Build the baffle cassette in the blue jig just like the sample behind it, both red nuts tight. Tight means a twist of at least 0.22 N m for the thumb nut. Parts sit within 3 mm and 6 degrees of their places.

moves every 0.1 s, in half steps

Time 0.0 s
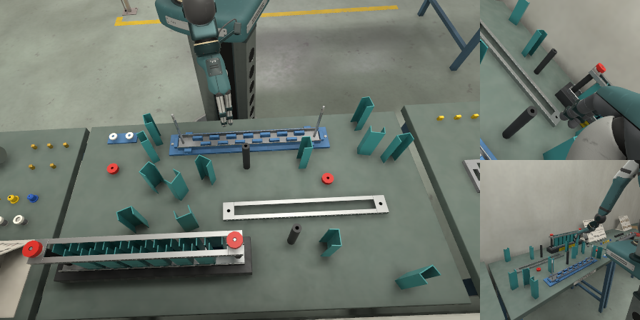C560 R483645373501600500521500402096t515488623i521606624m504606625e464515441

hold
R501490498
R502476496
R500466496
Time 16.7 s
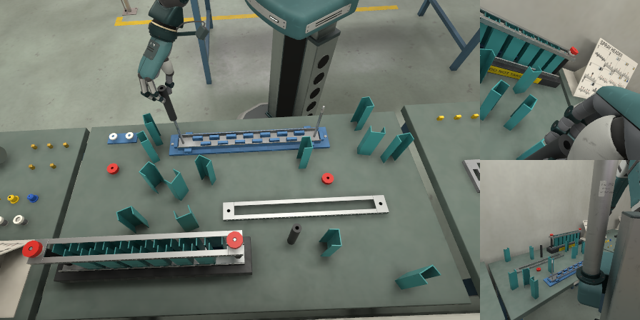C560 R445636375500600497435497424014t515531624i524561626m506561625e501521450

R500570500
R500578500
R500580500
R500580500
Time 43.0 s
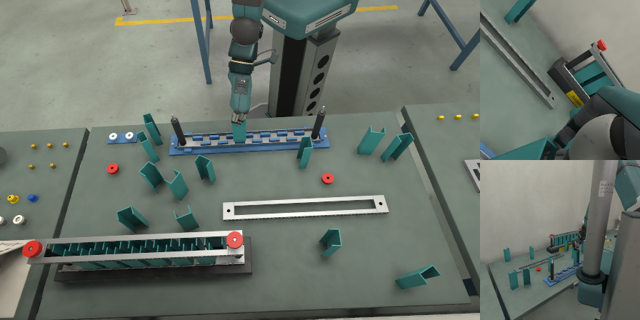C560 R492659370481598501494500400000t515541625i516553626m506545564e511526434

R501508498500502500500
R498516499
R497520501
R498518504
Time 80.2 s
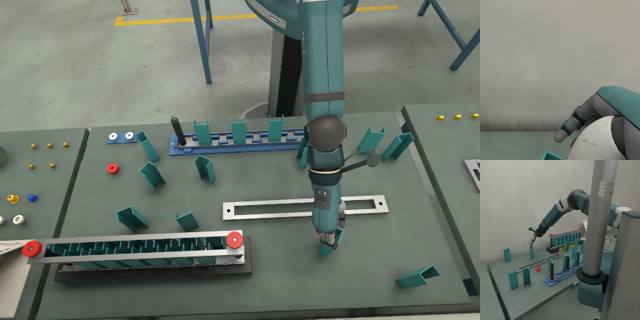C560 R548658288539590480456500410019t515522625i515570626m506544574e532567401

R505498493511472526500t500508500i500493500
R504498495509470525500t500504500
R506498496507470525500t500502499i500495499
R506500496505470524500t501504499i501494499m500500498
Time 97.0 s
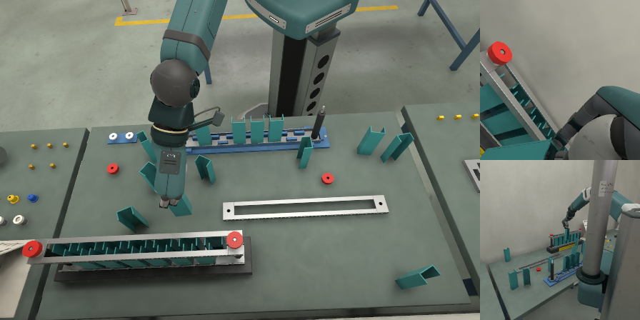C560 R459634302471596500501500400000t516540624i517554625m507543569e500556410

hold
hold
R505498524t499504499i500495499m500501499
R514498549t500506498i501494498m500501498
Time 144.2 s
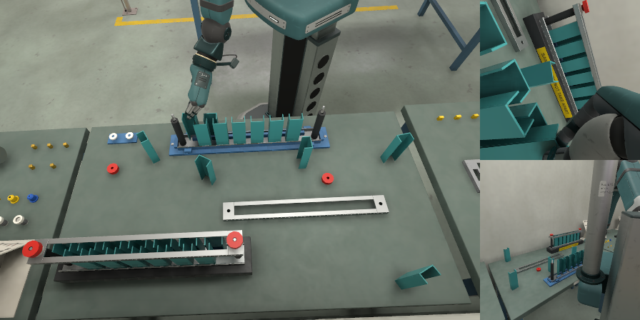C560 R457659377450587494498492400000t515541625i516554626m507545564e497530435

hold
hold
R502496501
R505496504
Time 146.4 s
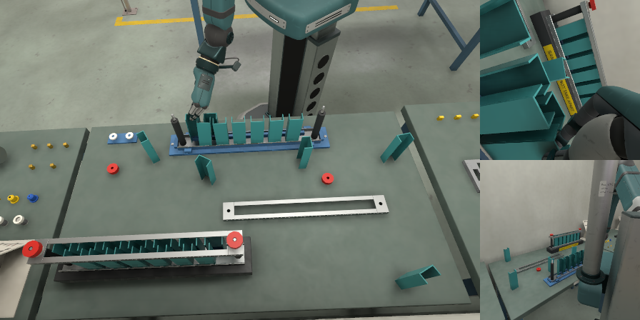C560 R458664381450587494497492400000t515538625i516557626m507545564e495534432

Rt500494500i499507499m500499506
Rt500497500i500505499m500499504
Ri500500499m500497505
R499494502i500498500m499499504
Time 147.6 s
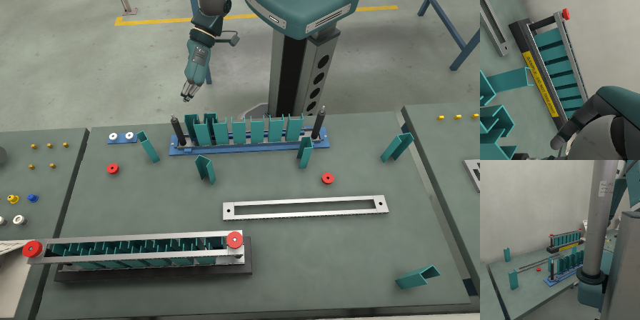C560 R458641381450587494497492400004t515533625i515561625m506544574e506520450

R499480502
R500494500
hold
hold
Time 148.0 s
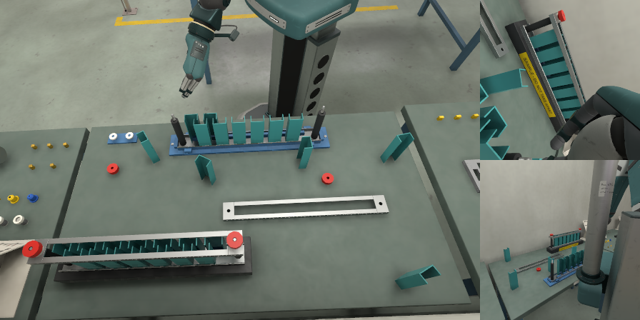C560 R458639381450587495497492400004t515533625i515561625m506544574e507518452

B500500501
B500500506
B500500515
B500500526
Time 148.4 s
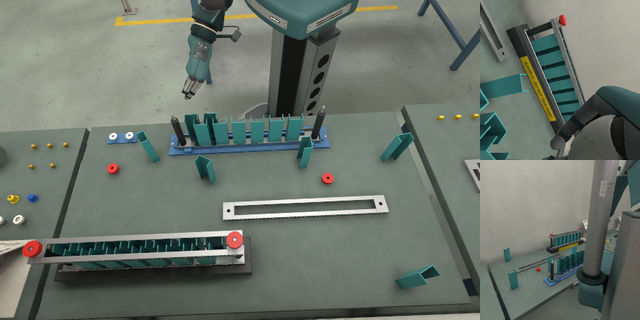C560 R461639379451587493499492400004t515533625i515561625m506544574e508518451

B500500536
B500500545
R500500500 B500500553
R503500499 B500500561
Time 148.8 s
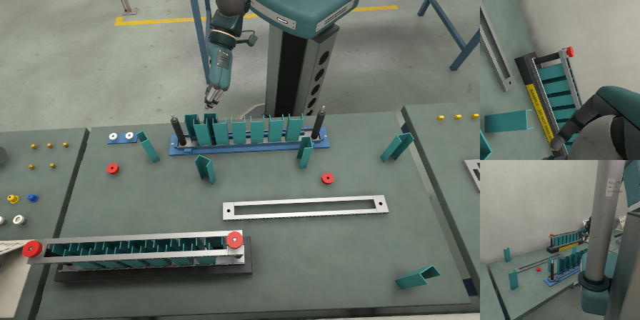C560 R476639369452587487513492401004t515533625i515561625m506544574e512518448

B500500569
B500500574
B500500578
B500500582
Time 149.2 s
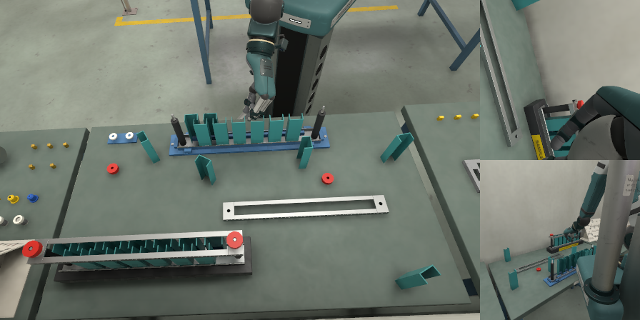C560 R504639359456587477534492406004t515533625i515561625m506544574e522519443

B500500584
B500500585
B500500586
B500500584
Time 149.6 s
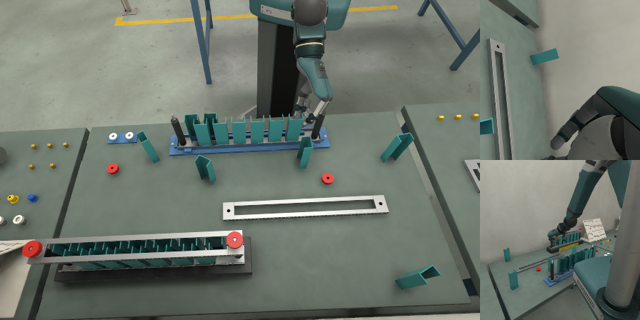C560 R537639354463587467556492417004t515533625i515561625m506544574e533519440

B500500582
B500500577
B500500573
B500500567
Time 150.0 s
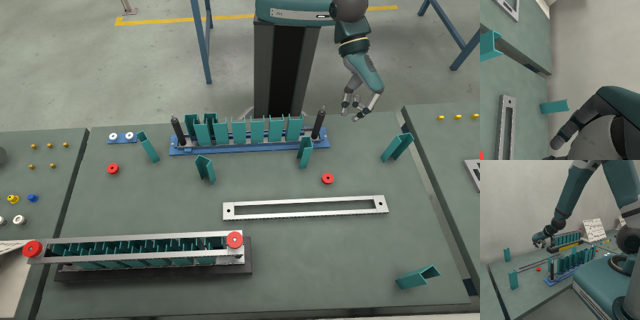C560 R566639357471587459572492431004t515533625i515561625m506544574e544519441

B500500560
B500500551
B500500543
R498500499 B500500534
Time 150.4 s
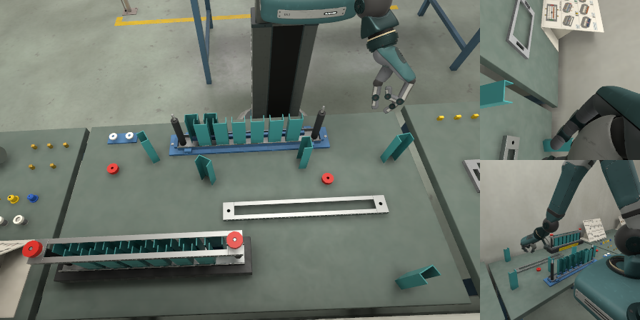C560 R585639362477587456581492442004t515533625i515561625m506544574e552519442

B500500524
B500500514
R498500499 B502500502
B510500486
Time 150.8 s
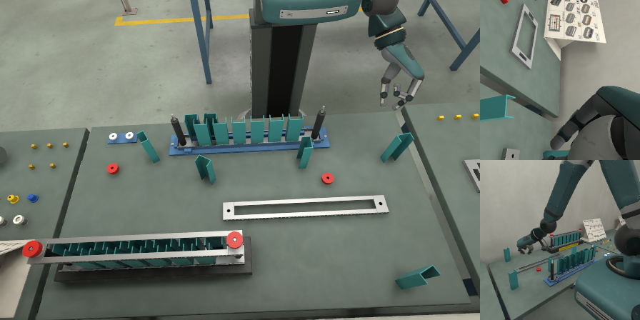C560 R588638364478587455583492445004t515533625i515561625m506544574e554519443

B523499466
R498502495500500500500 B536499449
B543498439
R497502497 B545498437
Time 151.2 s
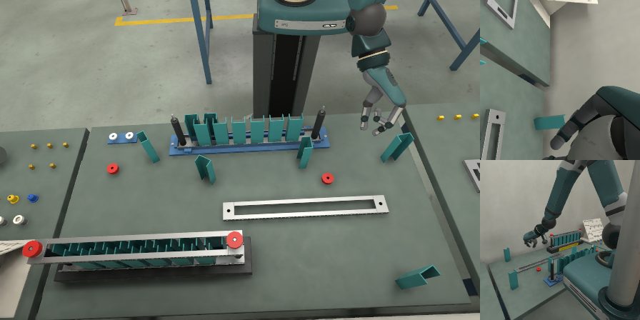C560 R572639346473586458576492435004t515533625i515561625m506544574e548518428

B540498443
R499498502 B530499458
B517499476
R502496505
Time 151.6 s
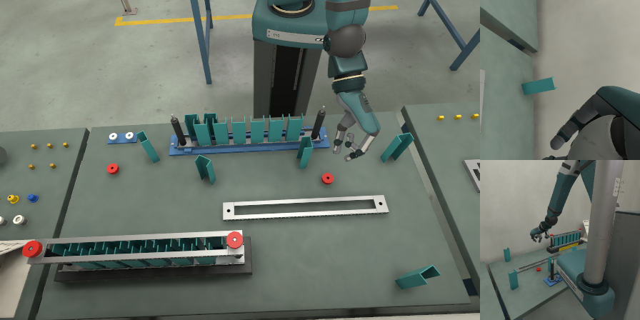C560 R553639329468587462566492426004t515533625i515561625m506544574e540519415

R504496506
hold
hold
hold
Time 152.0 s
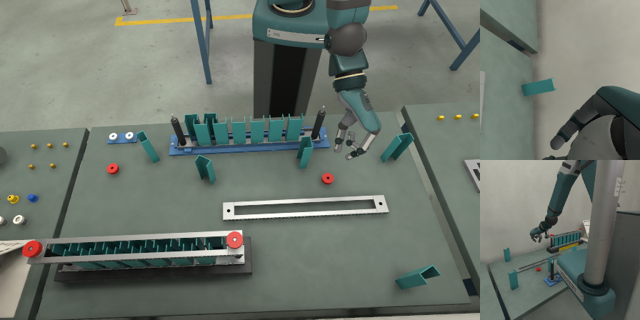C560 R554639330468587461567492426004t515533625i515561625m506544574e540518415

hold
R503500497t500499500i500501500
R515508476501498498500t500498500i500502500
R531516452503498499500
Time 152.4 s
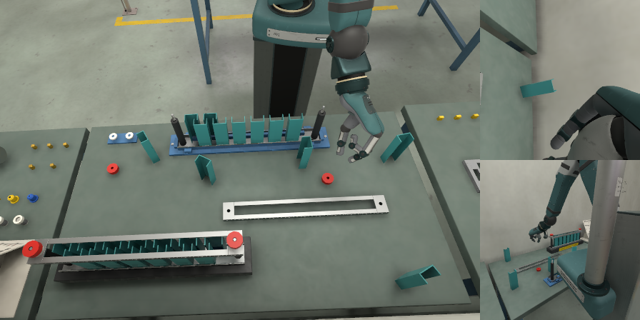C560 R556639327469587461567492426006t515532625i516562625m506544574e540519413

R547524429503496497500
R558528414503496497500
R560530408504496495500
R563530407504496495500
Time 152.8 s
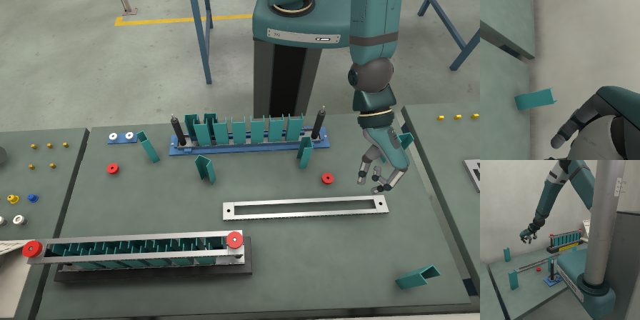C560 R566645311471588463569493428007t515531625i516562625m506544574e545527400

R565530408504498495500
R566530406504498495500
R566530406502498496500
R566530406502498496500
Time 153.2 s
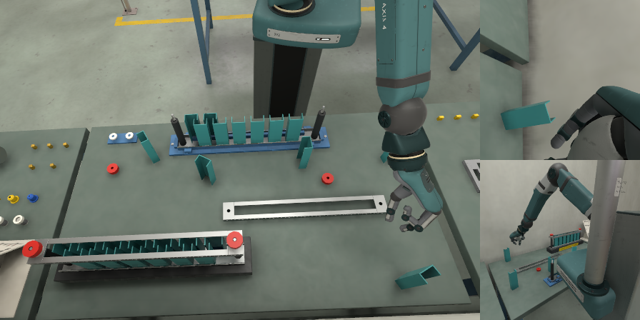C560 R580652290474591466570493429007t515531625i516562625m506544574e552540387

R565530408502498496500
R564530410502500496500
R553526425502500496500
R539518445
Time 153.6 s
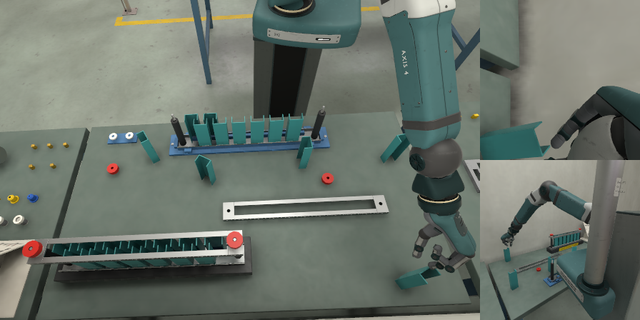C560 R591657274476592469570494429007t515531625i516562625m506544574e557557377

R523508471499500497500
hold
R503498499
hold
R500502500
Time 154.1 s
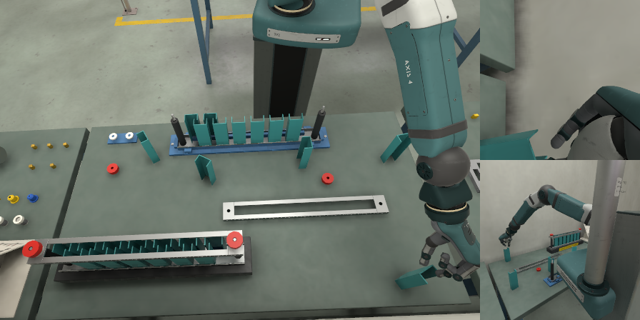C560 R594658270477592468570493429007t515531625i516562625m506544574e559562375

R499518497
R499536497
R498544499
R500540500t500507499i500496500
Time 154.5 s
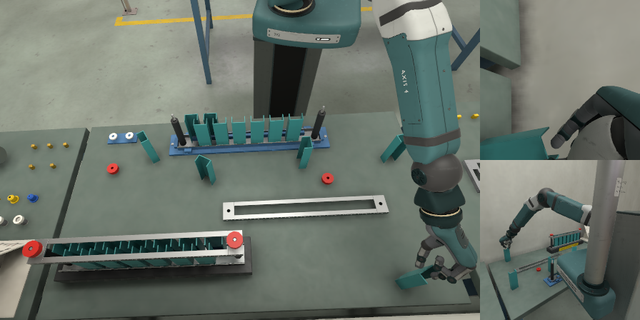C560 R593664270477592468570493429007t515531625i516562625m506544574e559566373

R501524503
R504508502t500506500i500495500
R506500502t500504500i501495500
Rt500503500i501495500
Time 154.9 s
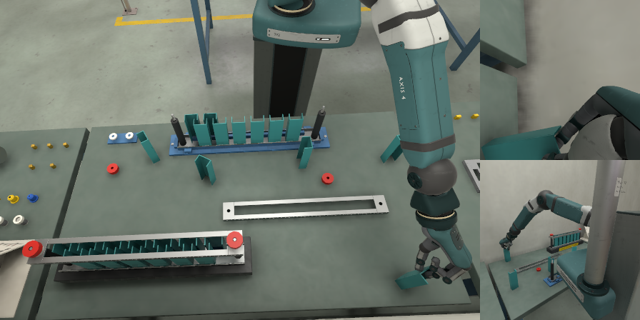C560 R594667270477592468570493429000t515537624i516557626m506544574e560568373

Rt500504500i501495500
Rt500504500i500495500
Rt500502499i500497499
Rt500503498i500496498m500500497
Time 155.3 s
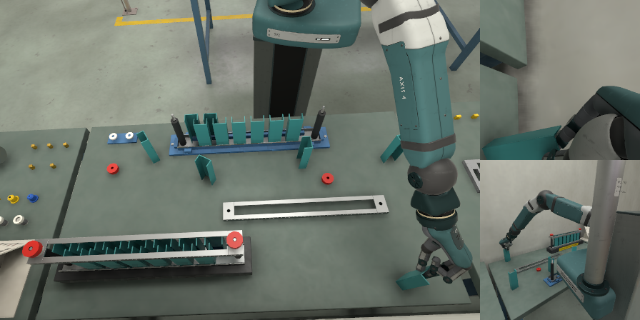C560 R594667270477592468570493429000t515539625i516555626m506544574e560568373

Rt500507498i501493498
R500496500m500500497
R499474502m500500497
R499450502
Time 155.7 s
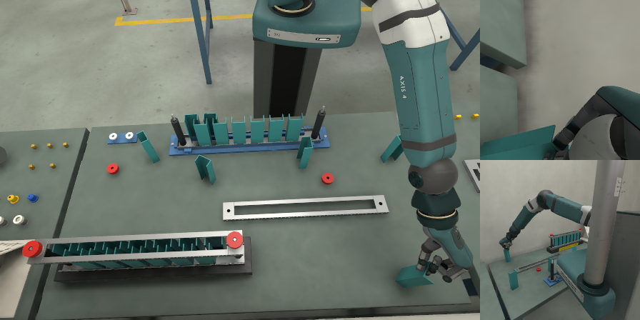C560 R594667270477592468570493429000t514539625i517552626m506544571e560567373

R500420500
R500402500
R500394500
R499400502t503507498m500500499
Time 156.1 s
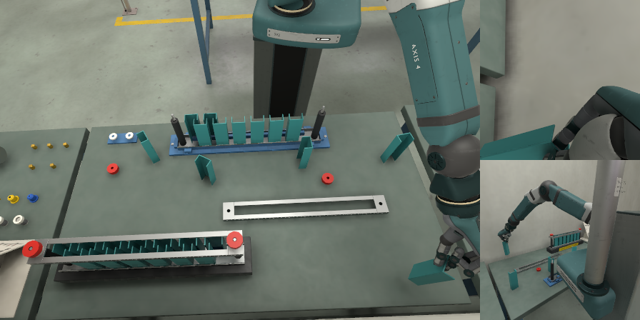C560 R594647270477592468570492429000t514539625i516552626m506544569e558556378

R500418500
R498440499
R498468499
hold
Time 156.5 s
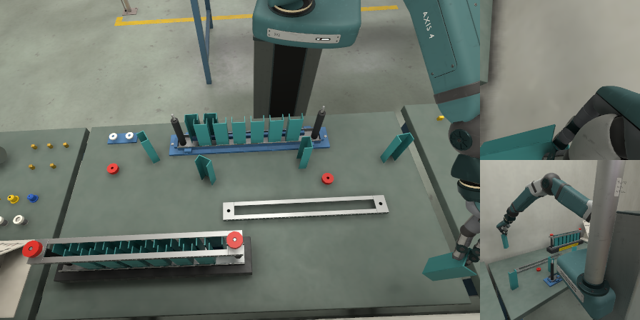C560 R594634271477592468570493429000t515539625i516552626m506544568e557550381

hold
R500500500
Rt502510497i501495498
Rt502511497i501493498m500500498
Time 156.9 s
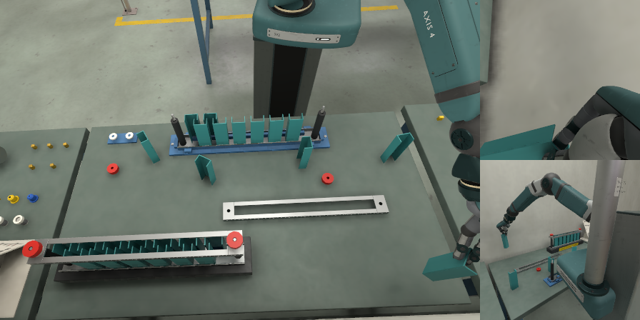C560 R594634271477592468570493429000t515539625i516552626m506544568e557550381

Rm500500497
hold
Rm500501498
Rm500501498
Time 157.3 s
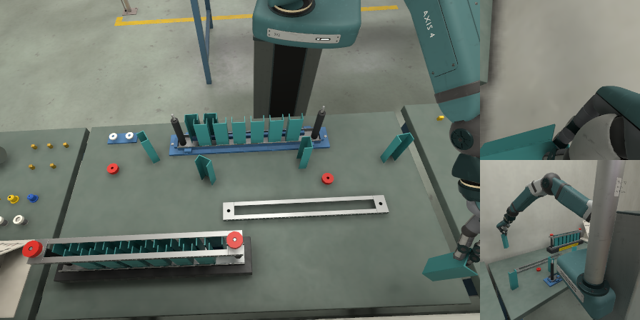C560 R594634271477592468570493429000t515540625i516552626m506544565e557550381

hold
B499500499
B492500497
B479500491
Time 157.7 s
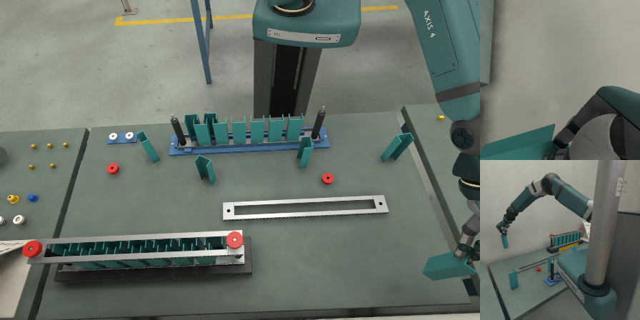C560 R595635271477592468570493429000t515540625i516553626m506545564e557550382

B464501481
B451502471
R495496502 B442503468
B439503468
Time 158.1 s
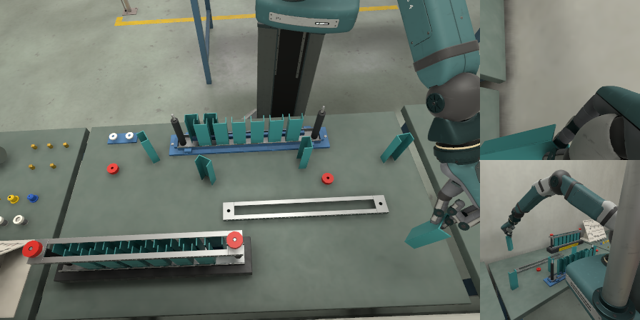C560 R588634290475592470566493425000t515540625i516553626m506545564e557550399

B441503470
B447503475
B458503480
B472502487
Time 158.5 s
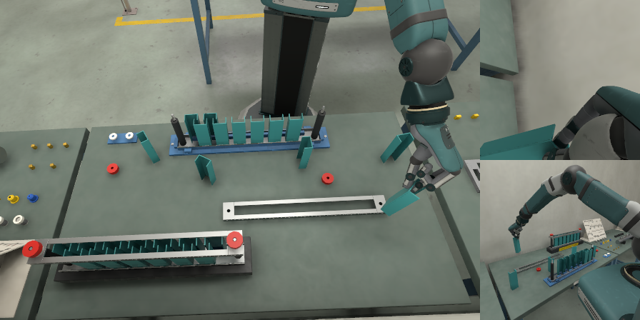C560 R581634307473592471561492421000t515540625i516553626m506545564e557550419

R502502496 B487502495
hold
hold
hold
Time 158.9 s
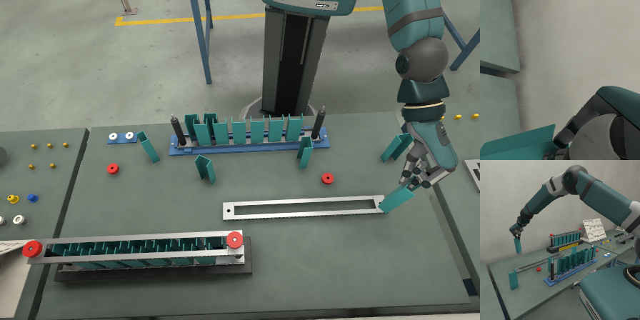C560 R581634307473592471560493421000t515540625i516553626m506545564e558550422

hold
hold
hold
hold
hold
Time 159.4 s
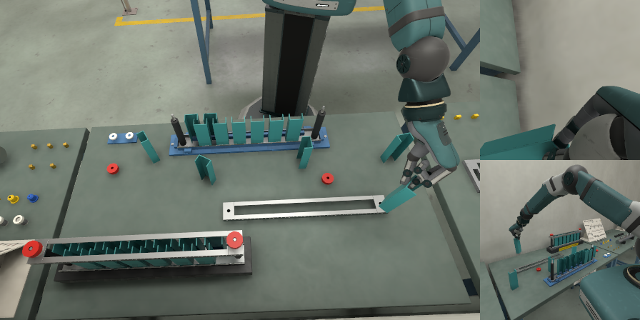C560 R581634308473592471561493421000t515540625i516553626m506545564e558550422

R499476502 B500500500
R497452503
R491436507500502500500
R484442513
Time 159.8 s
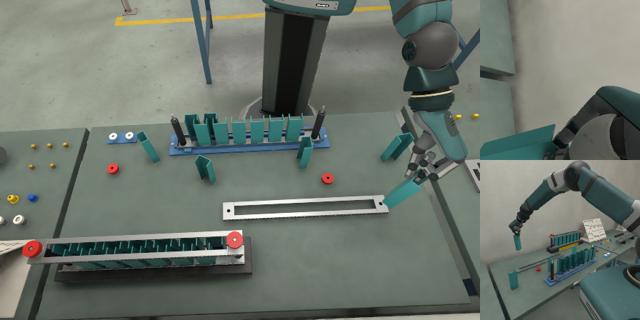C560 R581626308473592471560493421000t515540625i516553626m506545564e557546425

R476462516500504500500
R468482524501506498500
R450494535501508498500t503510497
R434498548502510501500
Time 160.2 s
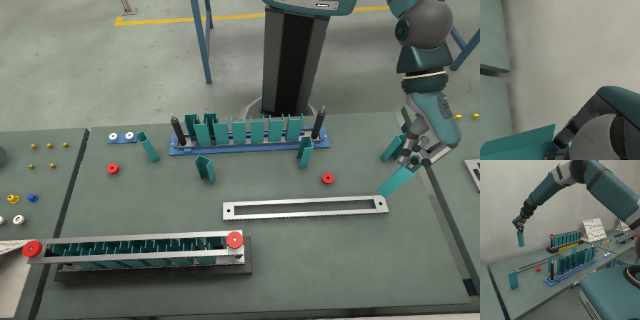C560 R574621313473592472557492418000t515540625i516553626m506545564e554539430

R417498558502512501500
R409498566501514498500
R404500568501516498500
R403500570503518499500
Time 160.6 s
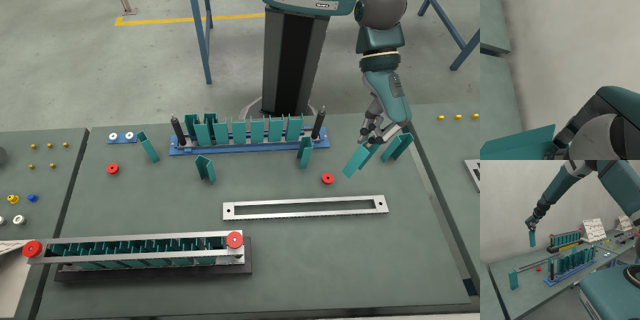C560 R559621324471592475550492414000t515540625i516553626m506545564e548530439

R402500567503518499500
R402500567503518499500
R401500569503520499500
R401498569501520498500
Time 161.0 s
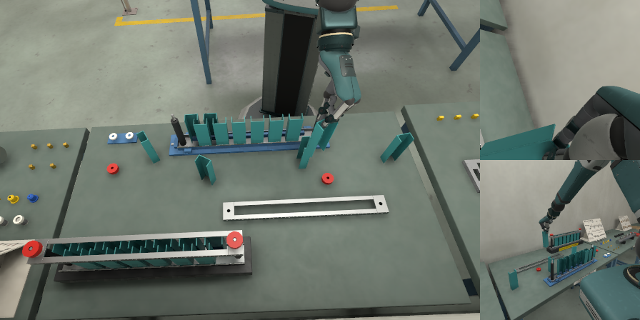C560 R537621340469593480537492407000t515540625i516553626m506545564e542523449

R399498568501522498500
R400500566503522499500
R400500566503522499500
R399500568500524500500
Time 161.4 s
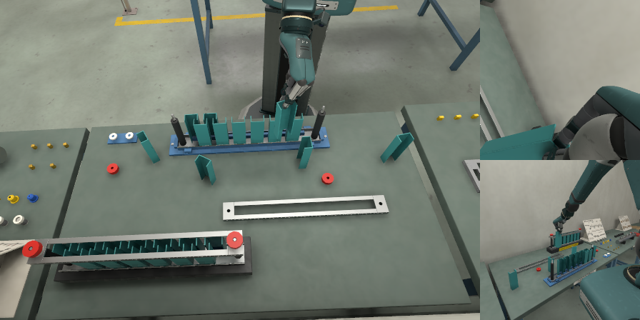C560 R518621354468594485522492403000t515540625i516553626m506545564e537518458

R399498570500524500500
R399498568503526499500
R401500565503526499500
R407500561500524500500
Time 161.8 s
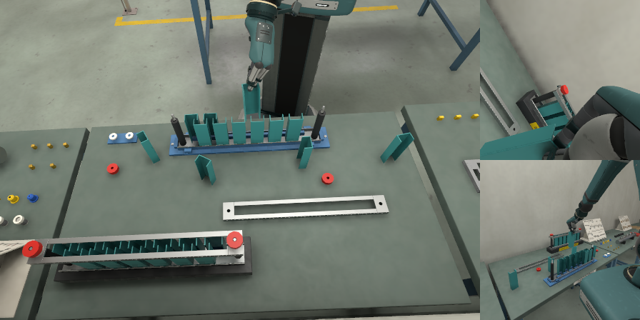C560 R499621368467594491505492400000t515540625i516553626m506545564e533516465

R423500554500520500500
R439500542500516500500
R456512527502510501500
R469528517502506501500
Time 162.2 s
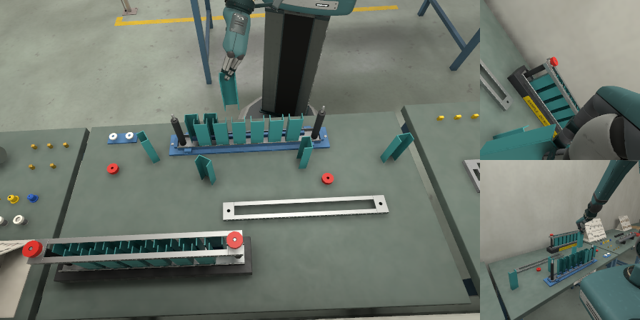C560 R487622377466594495493492401000t515540625i516553626m506545564e531515468

R480554511500504500500
R489574506
R494590504500502500500
R497594501
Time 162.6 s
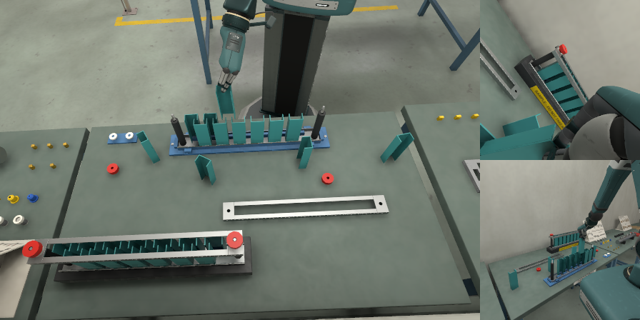C560 R484636378466594496491492401000t515540625i516553626m506545564e526519459

R499594502
R502588501
R502574501
R500556500
